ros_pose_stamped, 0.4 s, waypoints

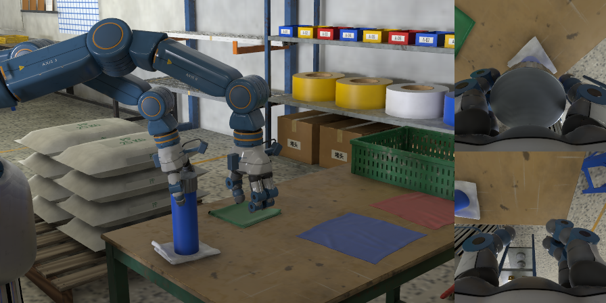R 449 -598 206, 1 1 -100, -4 -100 -1, 40, tips 0 -32 116, 15 31 117, -15 30 117. L 454 -348 162, 18 -16 -97, -69 -73 0, 80, tips 0 52 116, 16 -51 117, -16 -50 117. Camera -348 -1527 633, 60 76 -26, 78 -63 -2
right_pose: {position: {x: 0.4493, y: -0.5979, z: 0.2062}, orientation: {x: -1.000, y: 0.018, z: -0.003, w: 0.003}}
right_gripper: {position: 0.0401}
right_thumb: {thumb_x: 0.0000, thumb_y: -0.0323, thumb_z: 0.1161}
right_index: {index_x: 0.0151, index_y: 0.0306, index_z: 0.1172}
right_middle: {middle_x: -0.0155, middle_y: 0.0302, middle_z: 0.1173}
left_pose: {position: {x: 0.4541, y: -0.3485, z: 0.1616}, orientation: {x: 0.922, y: -0.368, z: 0.115, w: 0.044}}
left_gripper: {position: 0.0797}
left_thumb: {thumb_x: 0.0000, thumb_y: 0.0520, thumb_z: 0.1158}
left_index: {index_x: 0.0157, index_y: -0.0506, index_z: 0.1173}
left_middle: {middle_x: -0.0157, middle_y: -0.0500, middle_z: 0.1173}

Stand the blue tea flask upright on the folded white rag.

right_gripper: {position: 0.0404}
right_thumb: {thumb_x: 0.0000, thumb_y: -0.0321, thumb_z: 0.1161}
right_index: {index_x: 0.0151, index_y: 0.0304, index_z: 0.1172}
right_middle: {middle_x: -0.0155, middle_y: 0.0304, middle_z: 0.1172}
left_pose: {position: {x: 0.4509, y: -0.3449, z: 0.1831}, orientation: {x: 0.922, y: -0.368, z: 0.115, w: 0.044}}
left_gripper: {position: 0.0895}
left_thumb: {thumb_x: 0.0000, thumb_y: 0.0575, thumb_z: 0.1159}
left_index: {index_x: 0.0157, index_y: -0.0561, index_z: 0.1173}
left_middle: {middle_x: -0.0157, middle_y: -0.0555, middle_z: 0.1174}
